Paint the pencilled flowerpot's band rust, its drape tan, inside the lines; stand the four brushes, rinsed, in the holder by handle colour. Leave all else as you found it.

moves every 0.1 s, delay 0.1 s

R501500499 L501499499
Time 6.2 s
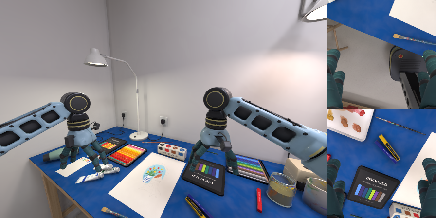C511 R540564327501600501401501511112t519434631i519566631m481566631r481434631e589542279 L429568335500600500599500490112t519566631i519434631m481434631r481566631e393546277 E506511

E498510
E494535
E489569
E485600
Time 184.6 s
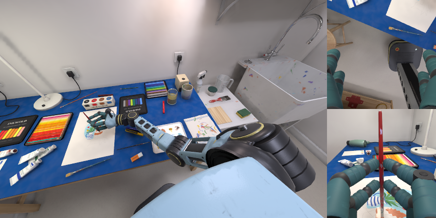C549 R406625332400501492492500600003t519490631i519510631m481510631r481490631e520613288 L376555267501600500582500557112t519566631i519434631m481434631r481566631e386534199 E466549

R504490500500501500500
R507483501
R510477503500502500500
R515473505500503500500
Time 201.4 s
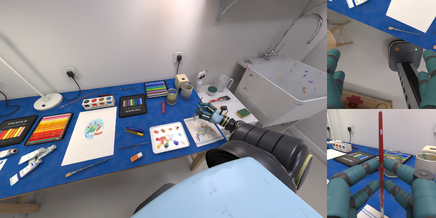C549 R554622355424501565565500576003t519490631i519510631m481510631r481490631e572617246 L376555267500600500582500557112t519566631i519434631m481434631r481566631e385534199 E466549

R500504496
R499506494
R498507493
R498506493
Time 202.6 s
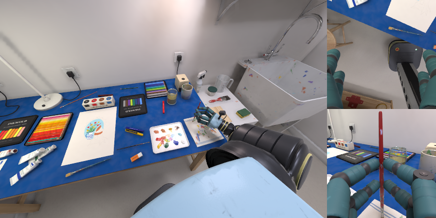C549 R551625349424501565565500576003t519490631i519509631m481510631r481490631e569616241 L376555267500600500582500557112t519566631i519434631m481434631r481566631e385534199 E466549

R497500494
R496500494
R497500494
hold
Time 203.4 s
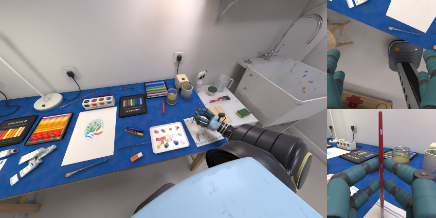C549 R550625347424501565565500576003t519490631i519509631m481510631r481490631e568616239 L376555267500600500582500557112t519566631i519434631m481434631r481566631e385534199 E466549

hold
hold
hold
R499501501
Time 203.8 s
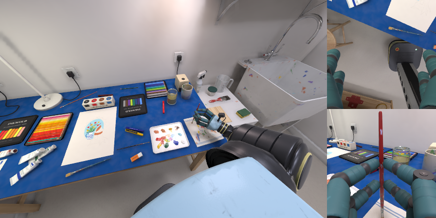C549 R550625347424501565565500576003t519490631i519509631m481510631r481490631e568616239 L376555267500600500582500557112t519566631i519434631m481434631r481566631e385534199 E466549

R497503501
R495503502
R495503502
R496502503
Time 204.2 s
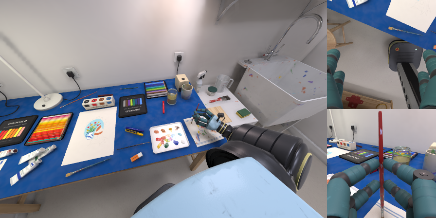C549 R548626347424501564564500576003t519490631i519509631m481510631r481490631e567616240 L376555267500600500582500557112t519566631i519434631m481434631r481566631e385534199 E466549

R496501504
R496500505
R496500505
R496500504
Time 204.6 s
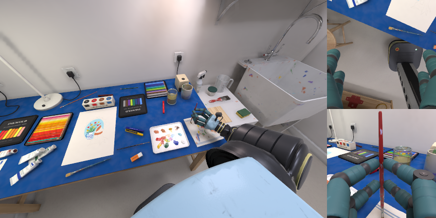C549 R547626349424501564564500576003t519490631i519510631m481510631r481490631e567617241 L376555267500600500582500557112t519566631i519434631m481434631r481566631e385534199 E466549

R496499503
R497499502
R497499502
R497499503
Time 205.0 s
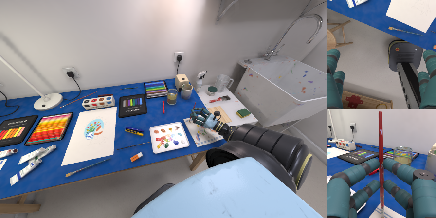C549 R545626350424501564564500576003t519490631i519509631m481510631r481490631e566617242 L376555267500600500582500557112t519566631i519434631m481434631r481566631e385534199 E466549

R497499504
hold
hold
hold
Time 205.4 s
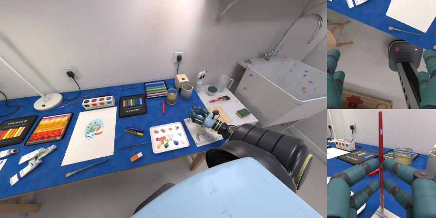C549 R544626351424501564564500576003t519490631i519510631m481510631r481490631e566617242 L376555267500600500582500557112t519566631i519434631m481434631r481566631e385534199 E466549

hold
R499496499
R496491500
R493486500
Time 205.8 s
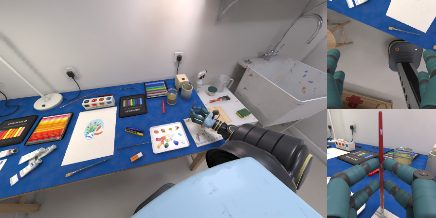C549 R544626351424501565565500576003t519490631i519510631m481510631r481490631e566617242 L376555267500600500582500557112t519566631i519434631m481434631r481566631e385534199 E466549

R489483500
R486484498500497500500
R483487496500495500500
R482491494500492500500
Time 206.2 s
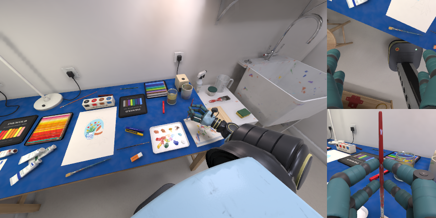C549 R540621351423501563563500577003t519490631i519510631m481510631r481490631e567617241 L376555267500600500582500557112t519566631i519434631m481434631r481566631e385534199 E466549

R481493493500491500500
R480495492500491500500
R479496491500491500500
R479497490501491500500
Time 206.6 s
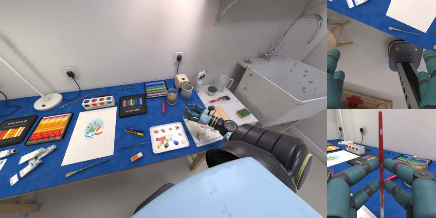C549 R533618349417501556556500583003t519490631i519510631m481510631r481490631e568617242 L376555267500600500582500557112t519566631i519434631m481434631r481566631e385534199 E466549

R479496490501491500500
R480497490500492500500
R479498490500492500500
R479499490500491500500
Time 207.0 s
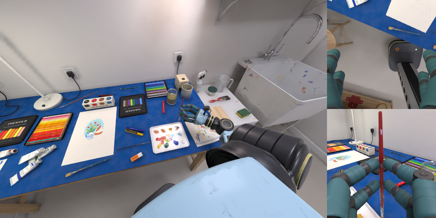C549 R526617345412501548548500588003t519490631i519510631m481510631r481490631e568617243 L376555267500600500582500557112t519566631i519434631m481434631r481566631e385534199 E466549

R478498490500491500500
R478499491500491500500
R478500491500491500500
R479502491500491501500
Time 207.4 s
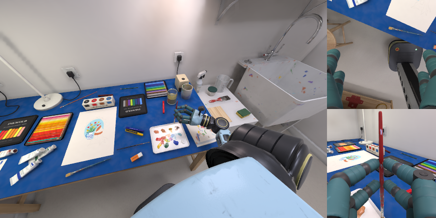C549 R518617342408501538538500592003t519490631i519510631m481510631r481490631e569617245 L376555267500600500582500557112t519566631i519434631m481434631r481566631e385534199 E466549

R479504491500491500500
R479505491500491500500
R480506492500491500500
R480507492500492500500
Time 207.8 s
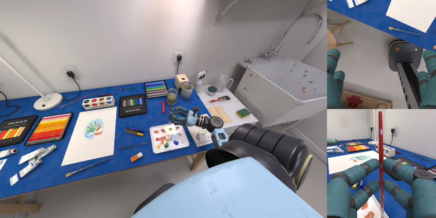C549 R510618339404501529529500596003t519490631i519510631m481510631r481490631e569618247 L376555267500600500582500557112t519566631i519434631m481434631r481566631e385534199 E466549

R481507492500493500500
R484507493500494500500
R488505493500495500500
R492503495500496500500
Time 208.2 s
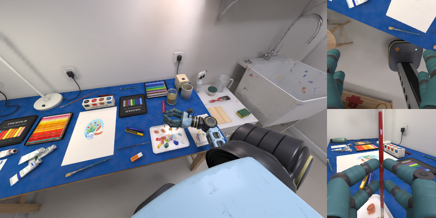C549 R504621336402501521521500598003t519490631i519510631m481510631r481490631e568619249 L376555267500600500582500557112t519566631i519434631m481434631r481566631e385534199 E466549

R495502496500497500500
hold
hold
hold
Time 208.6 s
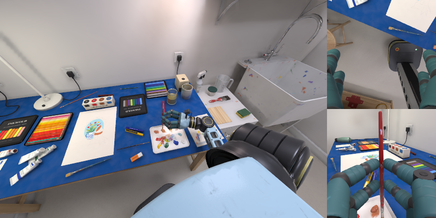C549 R502622335402501518518500598003t519490631i519510631m481510631r481490631e568619250 L376555267500600500582500557112t519566631i519434631m481434631r481566631e385534199 E466549

R501502498
R501504497
R501506497i500495499m500496499r500504499
R501506497
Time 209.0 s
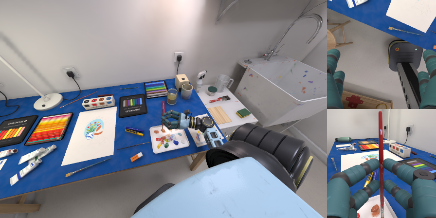C549 R502623335402501518518500598003t519490631i519509631m481510631r481490631e567619249 L376555267501600500582500557112t519566631i519434631m481434631r481566631e385534199 E466549

R501506498
hold
R501502499
R500501499
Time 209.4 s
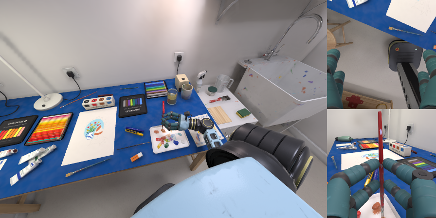C549 R502625334402501518518500598003t519490631i519509631m481510631r481490631e567619249 L376555267501600500582500557112t519566631i519434631m481434631r481566631e385534199 E466549

hold
R500500498
R501499498
R502499497
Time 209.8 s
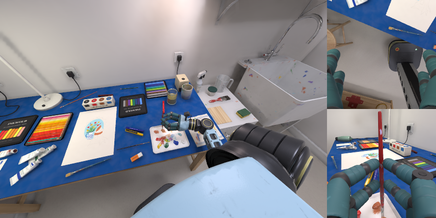C549 R502625334402501518518500598003t519490631i519509631m481510631r481490631e567619249 L376555267501600500582500557112t519566631i519434631m481434631r481566631e385534199 E466549

R503499499
R504499500
R503500501
R502500502
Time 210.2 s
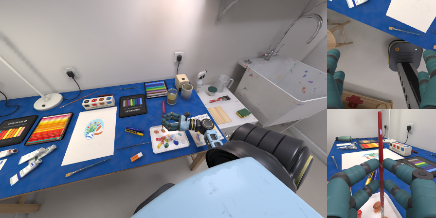C549 R503625334402501518518500598003t519490631i519509631m481510631r481490631e567619248 L376555267501600500582500557112t519566631i519434631m481434631r481566631e385534199 E466549

R500500502
hold
hold
R500499499
